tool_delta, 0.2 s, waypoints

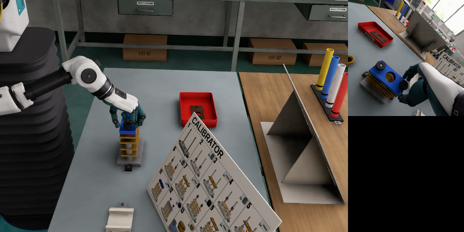R -130 714 947, 0 100 0, 99 0 13, 42, tips 14 18 125, 23 75 126, 6 75 125, -10 41 66, -22 39 59. Base. Camera 1683, 2 58 81, 100 -3 0

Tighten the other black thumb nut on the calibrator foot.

R499501500501501434501t500500500i500500500m500500500r500500500l500500500 B500500500
